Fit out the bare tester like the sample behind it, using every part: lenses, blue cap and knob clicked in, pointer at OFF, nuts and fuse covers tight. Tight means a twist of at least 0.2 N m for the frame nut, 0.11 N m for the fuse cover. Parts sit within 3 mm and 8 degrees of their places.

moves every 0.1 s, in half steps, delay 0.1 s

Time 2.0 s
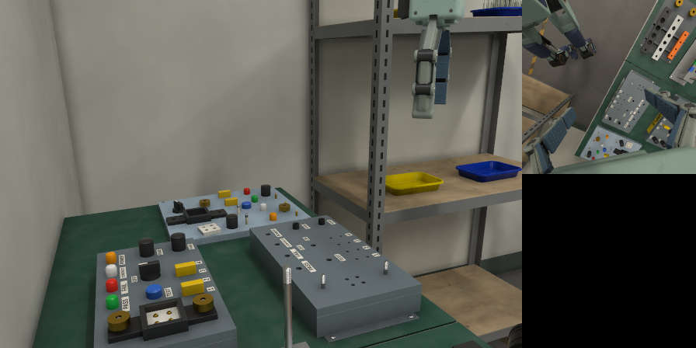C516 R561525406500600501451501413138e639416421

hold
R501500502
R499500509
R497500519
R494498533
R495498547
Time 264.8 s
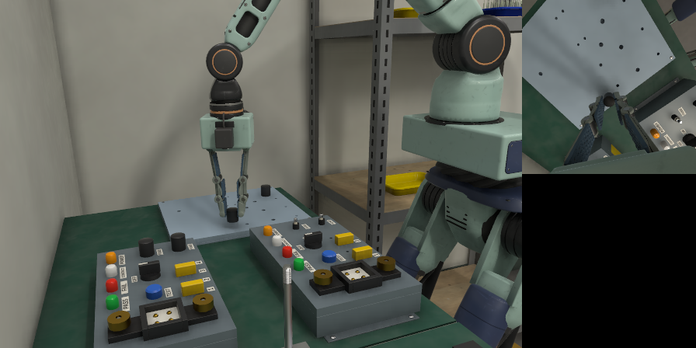C516 R485575455499600500600501495023e540439462

R550452463499420498500
R560460456499412498500e547462505
R566470454500406500500
R569478451500402500500
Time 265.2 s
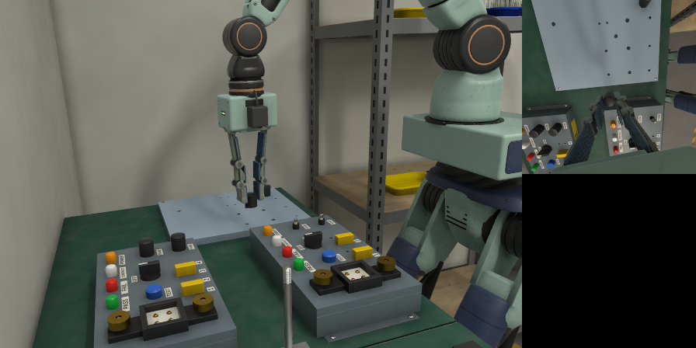C516 R496565447499600499584502554023e550431465

R569482451501402497500
R560492456501406497500
R550502463499408498500
R535510475499416498500
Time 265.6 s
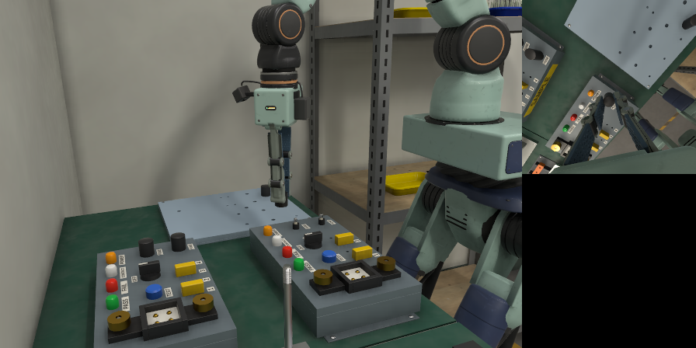C516 R509563437500600500527500596023e558426466

R522512485499426498500
R512514493499446498500
R507514495498464501500
R503512497498480501500
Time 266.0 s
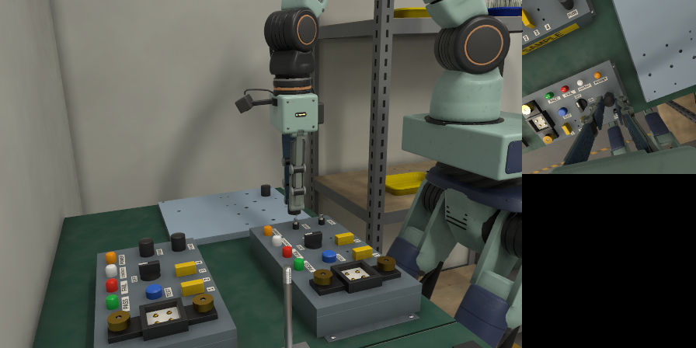C516 R513565434501600500478501597023e556426468

R501506497
hold
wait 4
R501502502
R501504502
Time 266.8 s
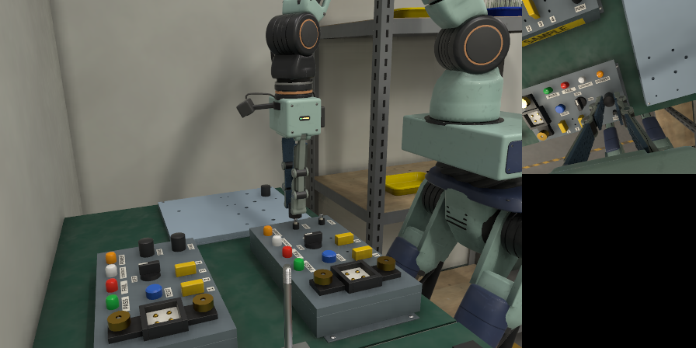C516 R513566434501600499472501596023e555427468

R500508500
R502512499
R502514499
R499514498
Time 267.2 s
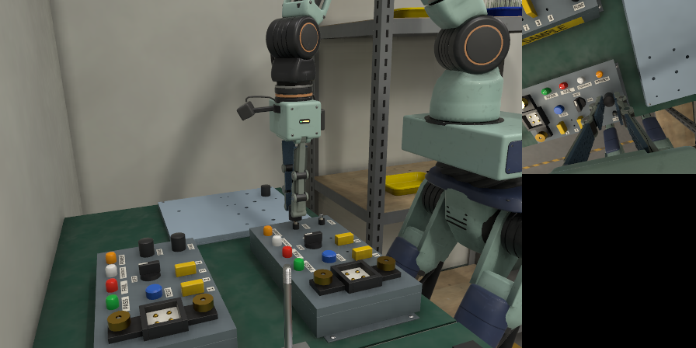C516 R513568434501600499473501596023e554428468

R499512498
R500510500
R501510502
R501506502
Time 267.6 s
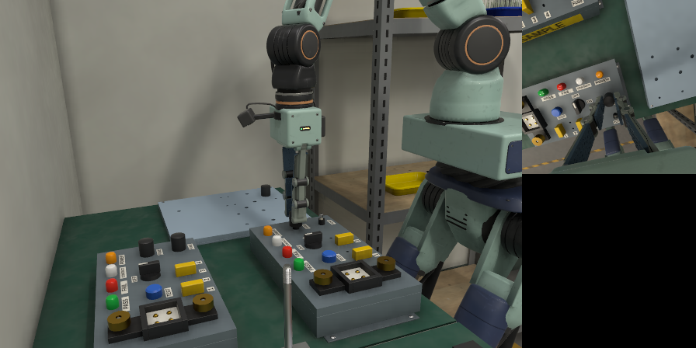C516 R514571434501600499472501596023e552429467

hold
hold
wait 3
R500504500500530500500
R500504500500564500500
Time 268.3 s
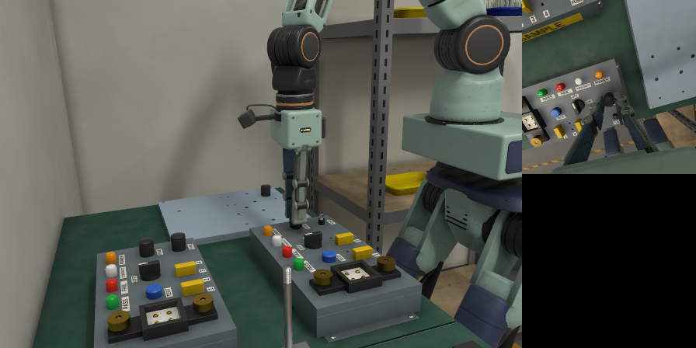C516 R514571434500600499475501597023e552429467

R500504500502588499500
R500504500500598500500
R500504500500606500500
R500504500500606500500e513498462
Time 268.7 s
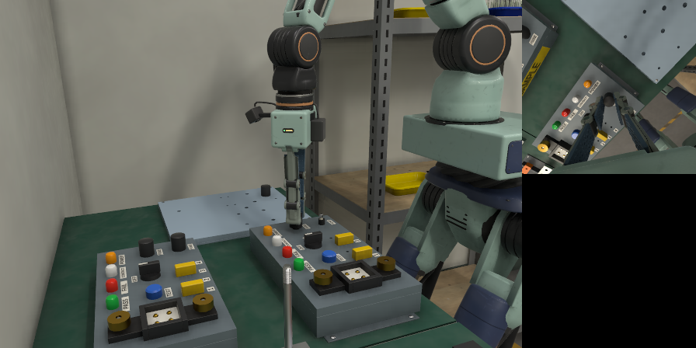C516 R514571434500600499539501592023e554428462

R500504500500608500500
R499504498500606500500
R499504498500606500500
R499504498500606500500
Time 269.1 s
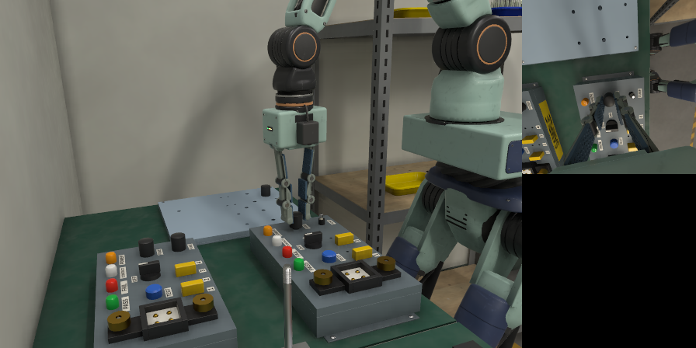C516 R515571434499600499593501536023e557428455

R499504498500606500500
R499502498500606500500
R499502498500606500500
R499502498500608500500
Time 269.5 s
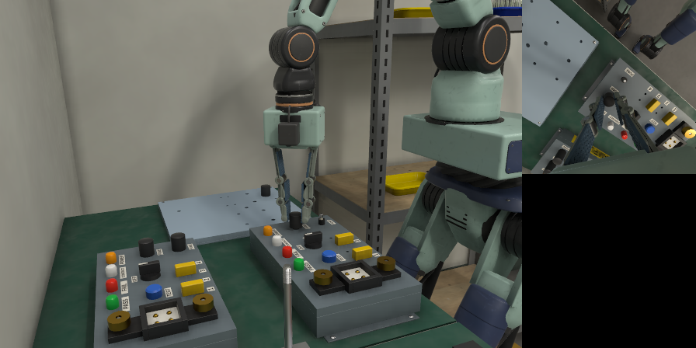C516 R515571433499600500591501460023e560428449

R499502498500608500500e515506462
R499502498500606500500
R499502498500606500500
R499502498500606500500
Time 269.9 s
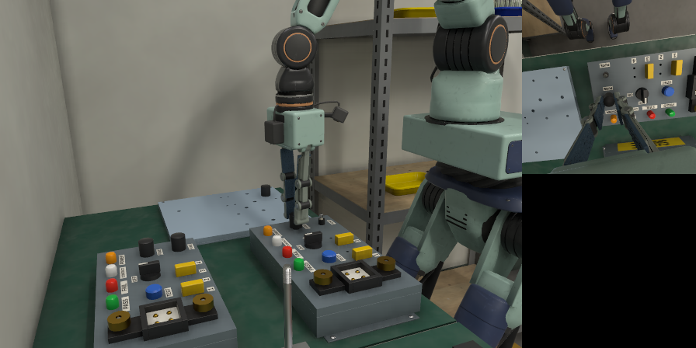C516 R515571433499600501534501406023e563429442

R500502500500604500500
R500502500500606500500
R500502500500608500500
R500504500500606500500
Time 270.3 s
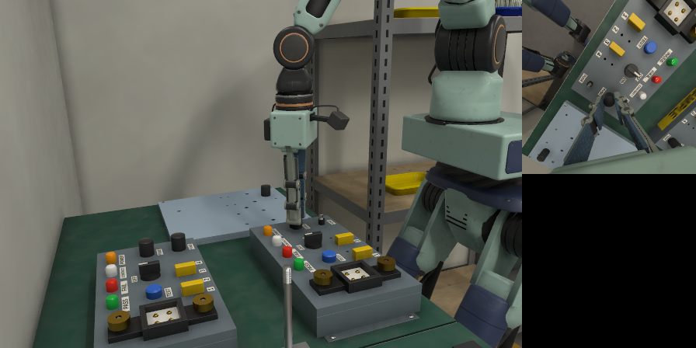C516 R514571432500600501458501409023e566430435

R500504500500606500500e516516459
R500504500500604500500
R500504500501606502500
R498504501501604502500
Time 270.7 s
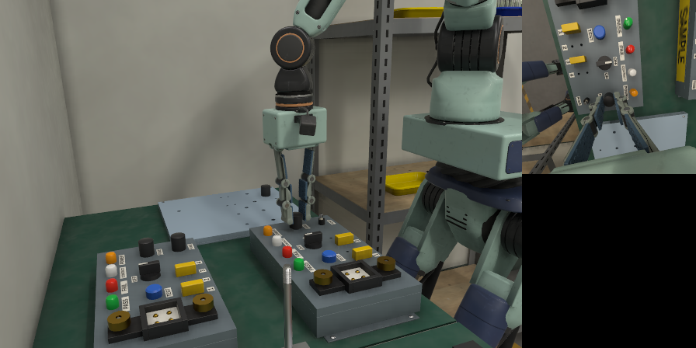C516 R514571432501600500406501467023e569433427

R498504501500606500500
R498504501500606500500
R498504501501604502500e519528456
R498504501502606499500
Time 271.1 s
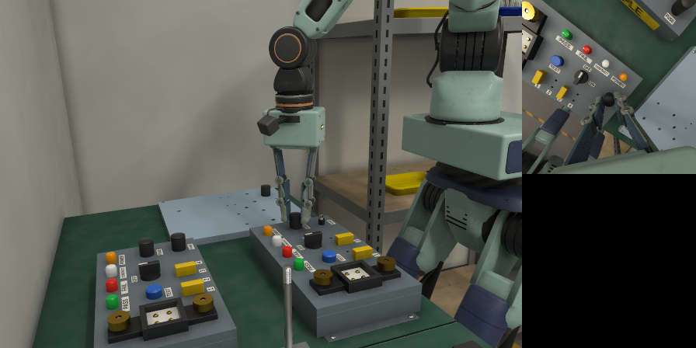C516 R513571433501600499410501544023e572437420

R500504500502604499500
R500504500501600502500
R500504500500590500500
R500504500502576499500
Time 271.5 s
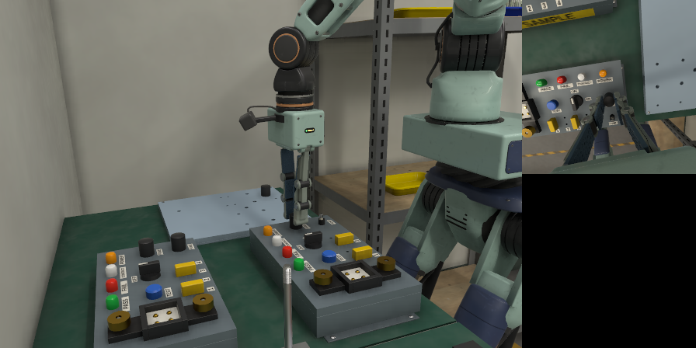C516 R514571434500600499466501594023e576443411

R500504500502544499500
R500504500500516500500
hold
hold
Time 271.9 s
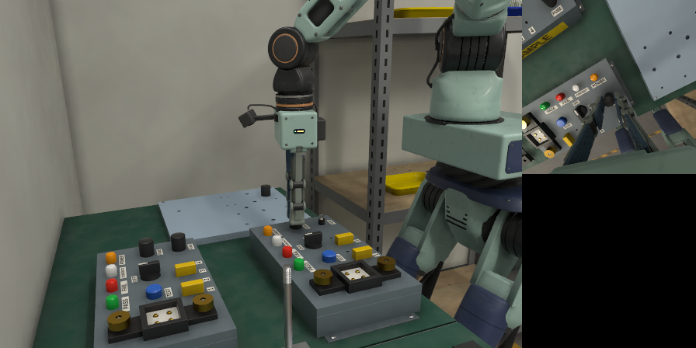C516 R514572434500600499493501600023e577445408

R500504500500498500514
R500504500500498500508
hold
hold
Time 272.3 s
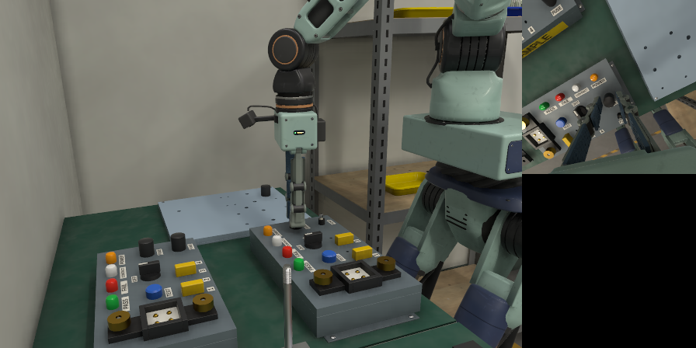C516 R514572434500600499493501600031e577446408

R500500500500484500500
R500500500500454500500e497492508
R500498500500428500500
R502498499500408500500
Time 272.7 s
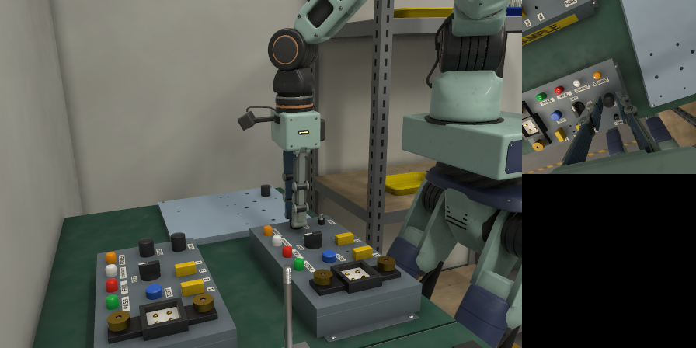C516 R514572434501600499470501596031e577445409

R501498502500398500500
R500500500500396500500
R499500498500394500500
R500500500500394500500
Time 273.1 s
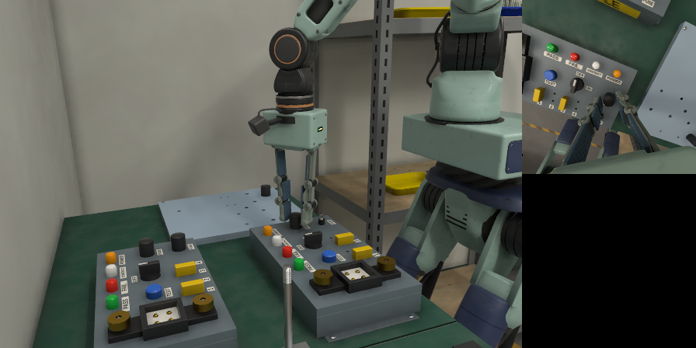C516 R513572433501600500413501549031e574439416

R500500500500394500500
R500500500500396500500
R500500500500394500500e486484534
R500500500500394500500
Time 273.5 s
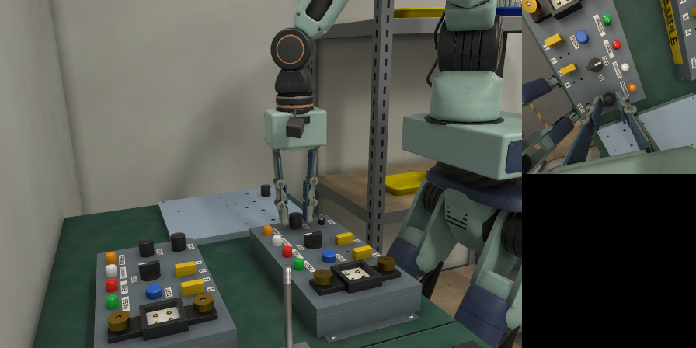C516 R514572432501600501402501482031e570434425

R500500500500398500500
R500498500500398500500
R500498500500394500500
R500500500499394498500
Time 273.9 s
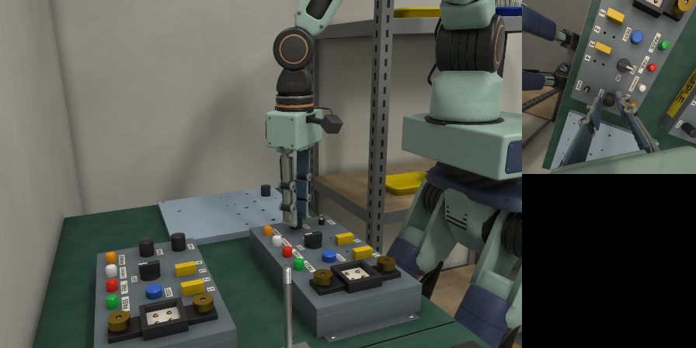C516 R514572432500600501444501417031e567431433

R500500500499398498500
R500500500500396500500
R500500500500396500500
R500500500500394500500e488496524
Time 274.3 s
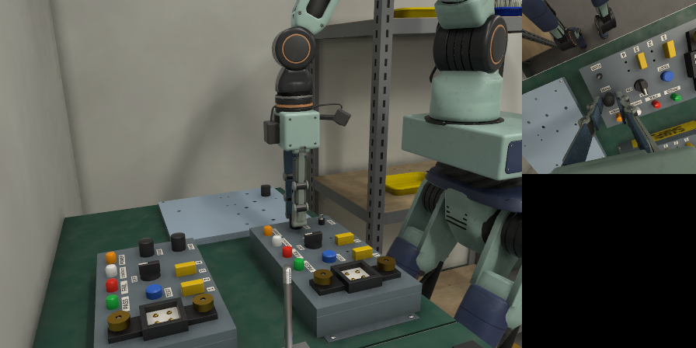C516 R515572432499600501530501405031e563429440

R500500500500396500500
R500500500500394500500
R500500500500398500500
R500500500500398500500
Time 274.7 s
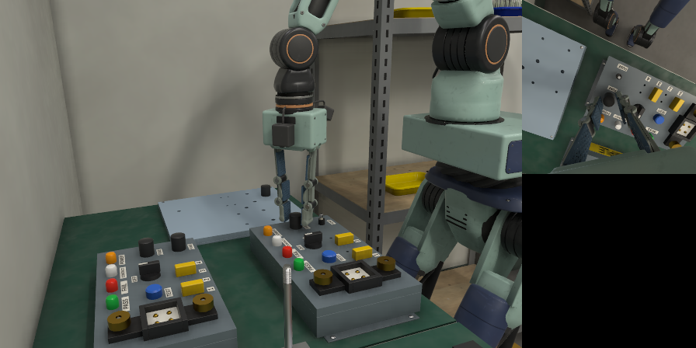C516 R515572433499600500589501455031e560428446

R500500500500396500500
R500500500500394500500
R500500500500396500500
R500500500500396500500
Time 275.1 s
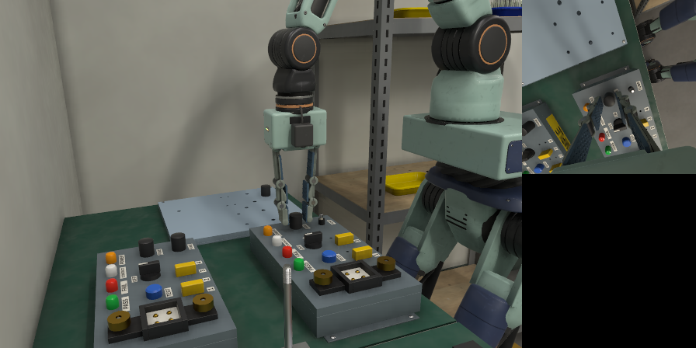C516 R515572434499600500595501531031e558428453

R501500502499396498500e489502526
R500500500499396498500
R499500498500396500500
R500500500500396500500
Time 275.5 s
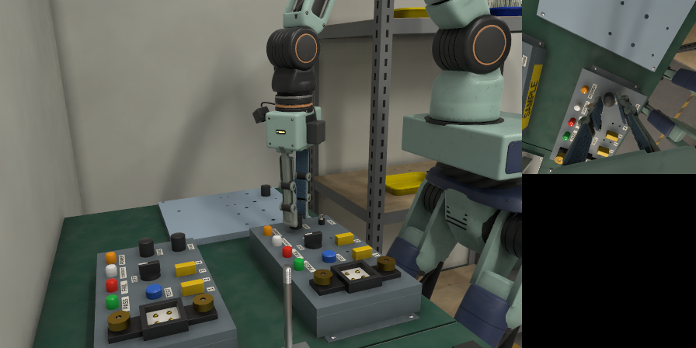C516 R514572434500600499544501590031e555428459

R500500500500404500500
R500500500500414500500
R502502499500440500500
R502502499498474501500
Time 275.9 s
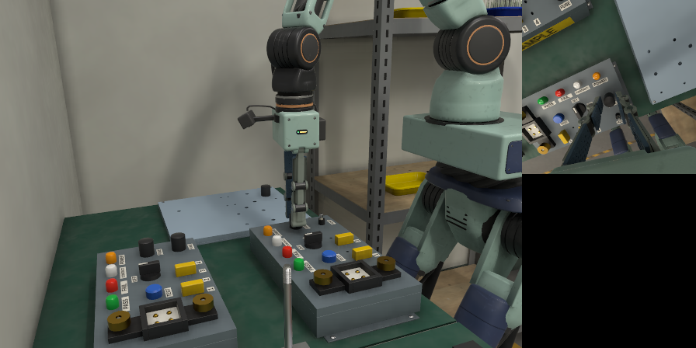C516 R514572434501600500478500598031e552429465

R500500500
R500498500500500500500
hold
R500500500
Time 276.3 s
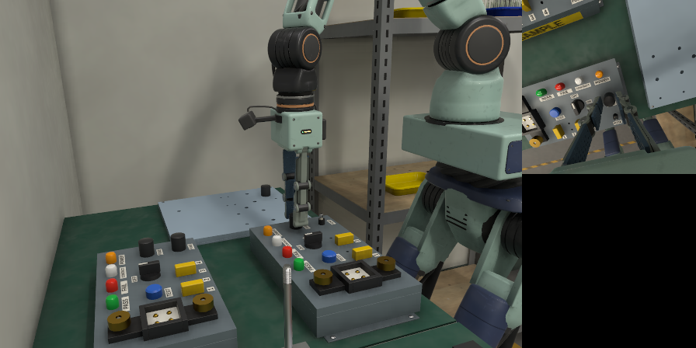C516 R514572434500600499472501596031e552429466

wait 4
R498500501500500500469
hold
hold
hold
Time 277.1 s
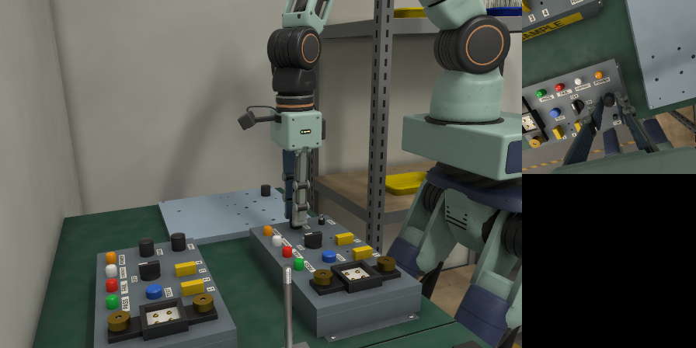C516 R514572434500600499472501596023e552429466

hold
hold
R500500500500506500500
R501500502500532500500
